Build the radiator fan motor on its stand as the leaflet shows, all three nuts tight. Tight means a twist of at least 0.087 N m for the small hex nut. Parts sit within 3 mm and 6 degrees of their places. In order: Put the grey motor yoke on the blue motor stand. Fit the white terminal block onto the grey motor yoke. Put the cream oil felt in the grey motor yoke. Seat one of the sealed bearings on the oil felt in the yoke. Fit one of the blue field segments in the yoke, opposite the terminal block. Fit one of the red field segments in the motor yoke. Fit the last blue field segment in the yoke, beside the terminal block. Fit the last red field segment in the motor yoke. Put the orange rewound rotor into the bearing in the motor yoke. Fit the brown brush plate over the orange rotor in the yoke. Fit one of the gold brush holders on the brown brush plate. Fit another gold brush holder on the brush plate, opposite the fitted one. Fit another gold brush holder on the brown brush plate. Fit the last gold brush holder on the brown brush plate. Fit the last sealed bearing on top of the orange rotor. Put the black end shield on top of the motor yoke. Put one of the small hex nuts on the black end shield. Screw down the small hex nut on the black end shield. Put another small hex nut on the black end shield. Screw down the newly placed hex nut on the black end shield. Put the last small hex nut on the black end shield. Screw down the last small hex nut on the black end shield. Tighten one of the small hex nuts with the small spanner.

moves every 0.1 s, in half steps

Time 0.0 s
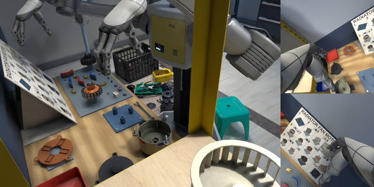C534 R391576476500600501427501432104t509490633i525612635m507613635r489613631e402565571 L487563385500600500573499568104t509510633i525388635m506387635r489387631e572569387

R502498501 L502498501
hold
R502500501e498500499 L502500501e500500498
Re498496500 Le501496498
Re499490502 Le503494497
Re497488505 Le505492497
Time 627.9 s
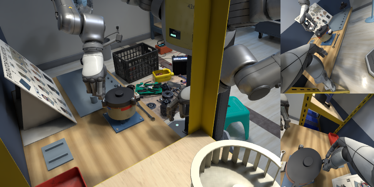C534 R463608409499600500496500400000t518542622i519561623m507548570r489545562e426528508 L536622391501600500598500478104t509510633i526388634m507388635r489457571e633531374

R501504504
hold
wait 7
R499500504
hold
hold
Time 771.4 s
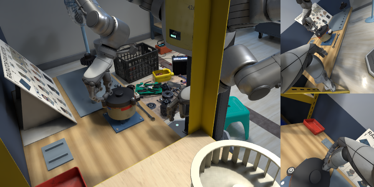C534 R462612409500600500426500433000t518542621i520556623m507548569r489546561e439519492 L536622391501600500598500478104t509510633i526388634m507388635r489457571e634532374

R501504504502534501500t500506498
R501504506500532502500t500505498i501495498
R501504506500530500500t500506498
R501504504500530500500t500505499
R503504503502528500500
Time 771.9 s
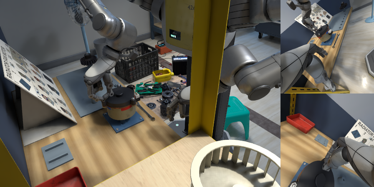C534 R462611410500600500409500458000t518543622i520556623m507549568r489547560e444519485 L536622391501600500598500478104t509510633i526388634m507388635r489457571e634532374

R503504503502524500500
R503504503500514500500t501506498
R501504504t500505498
hold
R501504504502500500500t500505498i501494497
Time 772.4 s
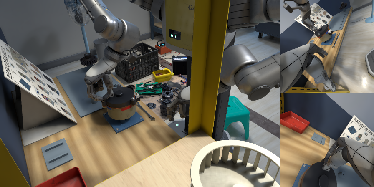C534 R462611410500600500405500469000t519543622i520556623m507549568r489547560e446520483 L536622391501600500598500478104t509510633i526388634m507388635r489457571e634532374

Rt500506498
Rt500505498
R501504504500500500500t500504499i500496499
Rt500501500i500499500
Rt500499500i500501500m500500501r500500501
Rt500498500i500502500r500499501
Rt500497500i500504500m500499503r500499502
Rt499496500i499505500m500499503r500499503
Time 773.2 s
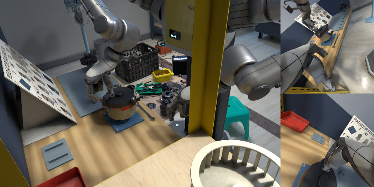C534 R462612410500600501405500470000t518541622i520558623m507549569r489546561e446520483 L536622391501600500598500478104t509510633i526388634m507388635r489457571e634532374

Rt499494501i499508501m500499505r500498505
Rt498491501i498510501m500499506r500499505
Rt499495501i499506501m500500506r500499505
Rm499499505r500499505
hold
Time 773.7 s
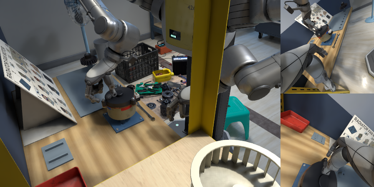C534 R462612410500600501405501469009t517533623i518568624m507548578r489544569e446520482 L536622391501600500598500478104t509510633i526388634m507388635r489457571e634532374

Rm500500502
Rm500500501
Rm500500501
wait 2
R500490502500506500500t500497500i500503500
R502482501500512500500t499494500i499506500
R502482501500514500500t499491499i499509499
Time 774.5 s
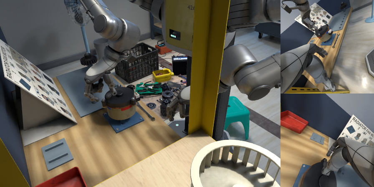C534 R462610410501600501404501474012t516531623i518571624m507547580r489544571e447519482 L535622391501600500598500478104t509510633i526388634m507388635r489457571e634532374

R500486502500518500500t499492499i499508499
R500488502500522500500i499505500e516498484
R500490502500526500500e518498481
R500492502500530500500
R500494502500530500500
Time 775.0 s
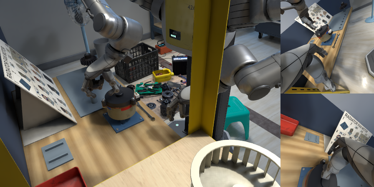C534 R463608409501600501400501496024t515523622i517579624m507547580r489544571e450518478 L536622391501600500598500478104t509510633i526388634m507388635r489457571e634532374

R500494502500532500500
R500494502500532500500
R499494502500532500500
R501496504500532500500
R501496504500532502500
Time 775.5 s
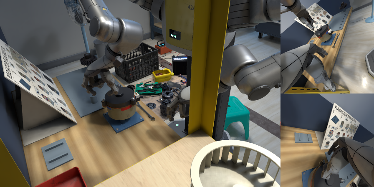C534 R463606409501600500404501526024t515523622i517579624m507547580r489544571e454521474 L536622391501600500598500478104t509510633i526388634m507388635r489457571e634532374

R501496504500530502500
R501496504500528500500
R499496502500528500500
R499496502500528500500
R501498504500524500500
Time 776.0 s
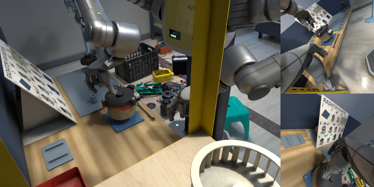C534 R462606410501600500415500552024t515523622i517579624m507547580r489544571e456524470 L536622391501600500598500478104t509510633i526388634m507388635r489457571e634532374

R501498504500522500500
R501498504500518500500
R499500504500510500500
R501500504
hold
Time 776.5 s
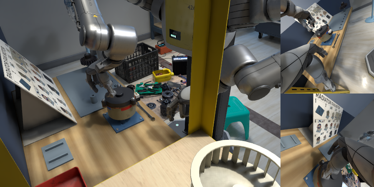C534 R462606410501600500422500563024t515523622i517579624m507547580r489544571e456526469 L535622391501600500598500478104t509510633i526388634m507388635r489457571e634532374

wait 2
Rt499498503i499504504
Rt497489510i498514510
Rt495477512i499525511
Rt495473508i501526506
Rt496478501i502515501
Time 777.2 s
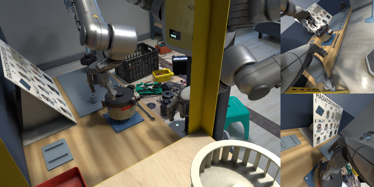C534 R463606410501600500422500563058t511502634i515605636m507547580r489544571e457526469 L536622391501600500598500478104t509510633i526388634m507388635r489457571e634532374

Ri501507499
hold
hold
R500500502t501505501i500499500
R500502502t501508501i500495501
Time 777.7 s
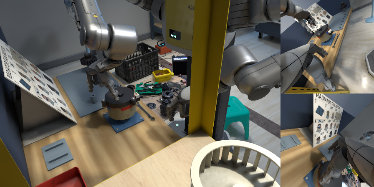C534 R463606410501600500422500563071t509491633i516610635m507547580r489544571e457526469 L536622391501600500598500478104t509510633i526388634m507388635r489457571e634532374

R500504502t502511501i500492500
R499504502t502511500i500493499
R499504502t502511500
R499506504t502510500i500495499
R501506504t502511500i500493500
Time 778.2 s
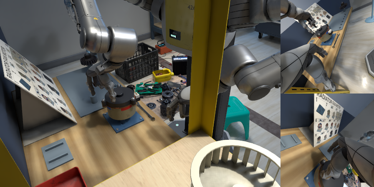C534 R462608410501600501422500563048t512508634i516598635m507547580r489544571e456527468 L536622391501600500598500478104t509510633i526388634m507388635r489457571e634532374

Rt502511500i500490500
R500500502t502510500i500489500
Rt502509500i500489500
Rt501508500i500489500
Rt501506500i500489500
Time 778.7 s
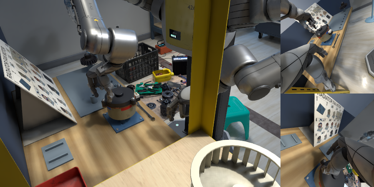C534 R462608410501600500422500563025t514523634i516581635m507547580r489544571e457527468 L536622391501600500598500478104t509510633i526388634m507388635r489457571e634532374

Rt501506500i500489500
Rt501507500i500493500
Rt500502500i499495500
Rt501502500i500496500
Rt500499500i500499500
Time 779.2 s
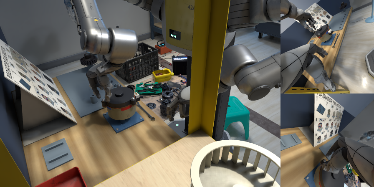C534 R462608410501600500422500563013t515530634i516570636m507547580r489544571e457527468 L536622391501600500598500478104t509510633i526388634m507388635r489457571e634532374

Rt500504499i501495498m500500499r500500499
Rt500500501i500499500m500500501r500500501
Rt500500501i500501500
Rt500502500i500498500m500501500r501500500
Rt500502500i499500500r501500500
Rt501504499i500498500m500500499r500500499
Rt500501500i499501500m500500501r499500500
Ri500501500
Rt500499500
hold
R501502504
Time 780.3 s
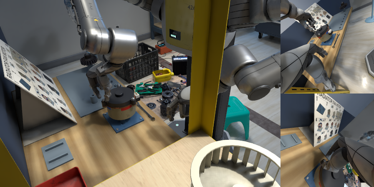C534 R462608410501600500422500563009t516533634i517569635m507547581r489544571e456527468 L536622391501600500598500478104t509510633i526388634m507388635r489457571e634532374

R501504504
R499504504
R499502504
R501502504
R501504504
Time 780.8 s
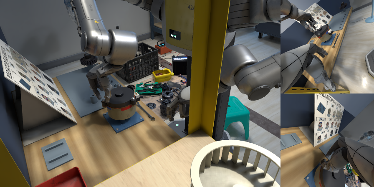C534 R462610410501600500422500563010t516533634i517569635m507547581r489544571e456528468 L536622391501600500598500478104t509510633i526388634m507388635r489457571e634532374

hold
hold
R500498502
hold
hold
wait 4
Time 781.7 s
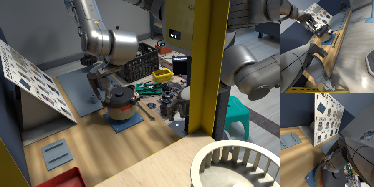C534 R463610410501600500422500563010t516533634i517569635m507548581r489544571e456528468 L536622391501600500598500478104t509510633i526388634m507388635r489457571e634532374

R499500504t500502500i499498500
Rt501504500i500496500
hold
Rt500503500i500496500
Rt500503500i500496500
Rt500503500i500496500
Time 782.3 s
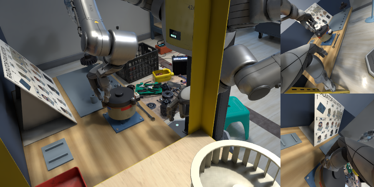C534 R462610410501600500422500563002t516537634i517563636m507548581r489544571e456528468 L536622391501600500598500478104t509510633i526388634m507388635r489457571e634532374

Rt500503500i500495500
Rt500503500i500495500
Rt501503500i501495500
Rt501503501i500501500
Rt501503501
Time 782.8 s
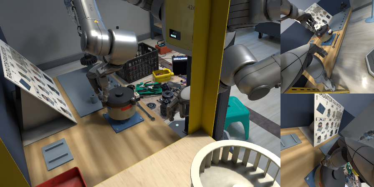C534 R462609410500600500422500563000t517541635i518560636m507548581r489544571e456528468 L535622391501600500598500478104t509510633i526388634m507388635r489457571e634532374

Rt500502499i501494498m500499499
Rt500506497i501489497m500499497r500500498
Rt500506497m500500496r500500497
Rt500505498m500500496
Rt500505498m500500497r500501497
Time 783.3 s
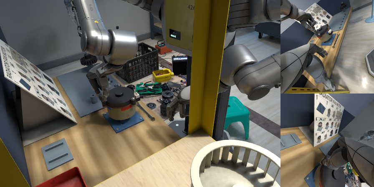C534 R462609410501600500422500563000t517542633i518557636m507547576r489544568e456528468 L535622391501600500598500478104t509510633i526388634m507388635r489457571e634532374

Rt500507498i501491497m500500497
Rt500508498i502490497m500500497r500501497
Rt500508498i502488496m500500497
Rt500508497r500501497
Rt500509497i502487495m500501498
R502502501500504500500t500509497
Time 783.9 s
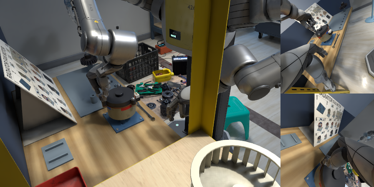C534 R462609410500600500422500563000t517544633i518556636m507547572r489545564e456528468 L536622391501600500598500478104t509510633i526388634m507388635r489457571e634532374

R502502501500510500500t500508497
R502502501500514498500t499504499i501492498
R502502501500514498500t499504499m500499501r500499501e508506492
R503502503500514500500e512500491
R503502503500516500500t500504499m500499502r500499502e512500491
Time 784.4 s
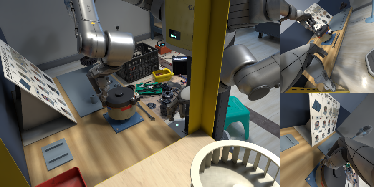C534 R462609410501600500430500572000t517543634i518557636m507547572r489545564e458528467 L535622391501600500598500478104t509510633i526388634m507388635r489457571e634532374

R503502503500512500500
hold
hold
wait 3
R500498502
hold
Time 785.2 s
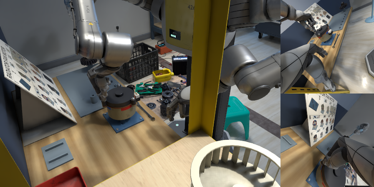C534 R462609410501600501434500575000t517543634i518556636m507547573r489544565e459528466 L536622391501600500598500478104t509510633i526388634m507388635r489457571e634531374

Rt500504499m500500501
Rt499504499
R501498504t499504499
Rt499504498
Rt499505498
Rt499505498
Rt500503499i501495498
Rt500501500i500499500
Rt500499500i500501500
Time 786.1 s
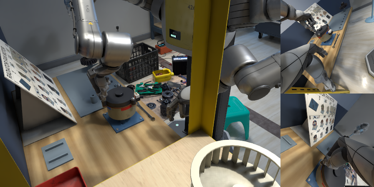C534 R462609410501600500434500575000t517543634i518556636m507547574r489544565e458528466 L536622391501600500598500478104t509510633i526388634m507388635r489457571e634531374

Ri500502500
Rt500498500i500501500
Rt500498500i500501500
Rt499495500i499504500
Rt498491500i498510499m500500502r500500502
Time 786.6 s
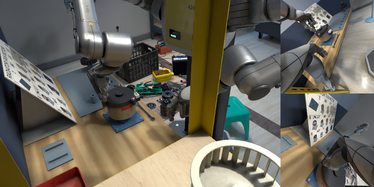C534 R462609410501600501434500575000t517539634i518559636m507547574r489544565e458528466 L536622391501600500598500478104t509510633i526388634m507388635r489457571e634531374

Rt498489500i498515499m500500504r500499504
Ri499511500m500499504r500499504
Rt499496501m500500502r500499504
Ri500500501m500500502
Rt500501500
Rt500501500i500499500
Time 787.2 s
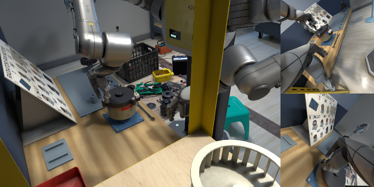C534 R462609410501600501434500575012t515530634i516571636m507547580r489543571e458528466 L536622391501600500598500478104t509510633i526388634m507388635r489457571e634531374

R500498502500498500500
R503496505500492500500
R506494507498486500500
R503492505498480500500
R501492504500478500500
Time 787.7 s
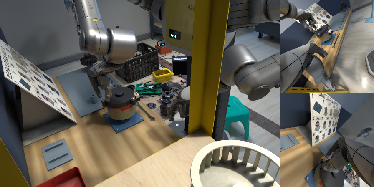C534 R463608410500600500425500566012t515531634i517570636m507547580r489543571e458526468 L536622391501600500598500478104t509510633i526388634m507388635r489457571e634531374

R499494502500486500500
hold
hold
hold
Rt500498500i500503500
Rt498489502i499514502
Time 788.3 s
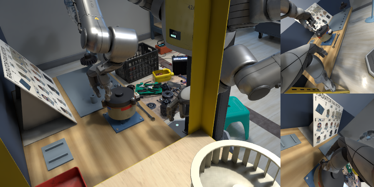C534 R463608410500600500423500563014t515530634i517572636m507547580r489543571e458525468 L536622391501600500598500478104t509510633i526388634m507388635r489457571e634531374

Rt496475502i499528502
Rt495467500i500532500
Rt496470497i501527497
hold
hold
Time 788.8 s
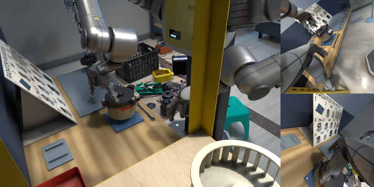C534 R463608410500600500423500563071t509491633i517609635m507547580r489543571e458525468 L536622391501600500598500478104t509510633i526388634m507388635r489457571e634531374

hold
Rt500501501i499501500
Rt501506500i500497500
Rt502509501i500493501
Rt502510500i500491500
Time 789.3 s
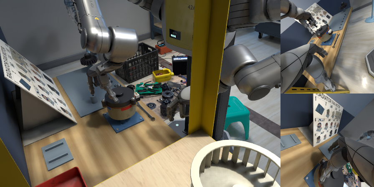C534 R463608410500600500423500563064t510496634i517605636m507547580r489543571e458525468 L536622391501600500598500478104t509510633i526388634m507388635r489457571e634531374

Rt501507501i500490500
Ri500490498
Rt501502499i500490495
Rt501506499i500490491
Rt502509496i500490490
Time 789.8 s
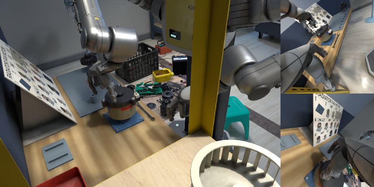C534 R463608410500600500423500563045t511506634i517587628m507547580r489543571e458525468 L536622391501600500598500478104t509510633i526388634m507388635r489457571e634531374

Rt502509493i500490493
Rt502509491i500490497
Rt502509491i501490499
Rt502510495i501490500
Rt502509497i501495500
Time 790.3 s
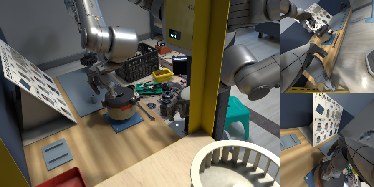C534 R463608410500600500423500563022t515521623i518571624m507547580r489543571e458525468 L536622391501600500598500478104t509510633i526388634m507388635r489457571e634531374

Rt501507499i500496500
Rt501505500i500498500
Rt501505500i500498500
hold
Rt501505500
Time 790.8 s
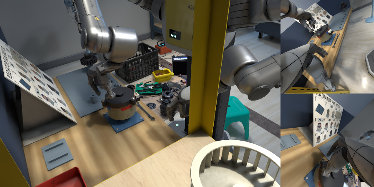C534 R463608410500600500423500563013t516529622i518569624m507547580r489543571e458525468 L536622391501600500598500478104t509510633i526388634m507388635r489457571e634531374

Rt500501500i500499500
Rt500503499i501495498m500500499r500500499
Rt500501500i500499500m500500501r501500500
Rt500502500i500499500
Rt500504499i500497499m500500499r500501499
Rt500501500i500501500m500501500r500500501
Rr500500501
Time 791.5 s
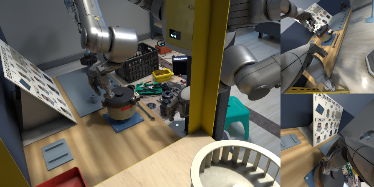C534 R463608410500600500423500563006t517534621i519566623m507547579r489544570e458525468 L536622391501600500598500478104t509510633i526388634m507388635r489457571e634531374

hold
hold
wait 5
R501500504
R501502504
R501504504
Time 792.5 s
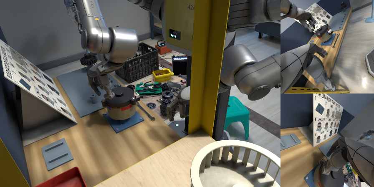C534 R463608410500600500423500563009t517533622i518568623m507547580r490543572e458525468 L536622391501600500598500478104t509510633i526388634m507388635r489457571e634531374

R500506502
R500506502
R501504504
R499504504
R499504504
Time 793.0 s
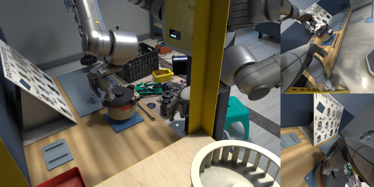C534 R463610410500600500423500563009t517533622i518568623m507547580r490543572e458526468 L536622391501600500598500478104t509510633i526388634m507388635r489457571e634531374

hold
hold
R500498502
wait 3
R501500504
R501502504
R500504502
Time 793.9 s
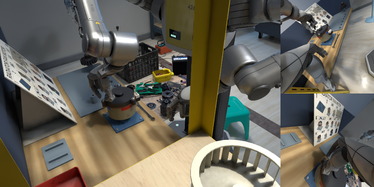C534 R463611410500600500423500563009t517533622i518568623m507547580r490543572e458526468 L536622391501600500598500478104t509510633i526388634m507388635r489457571e634531374

R499504502
R499502504
R501502504
hold
hold
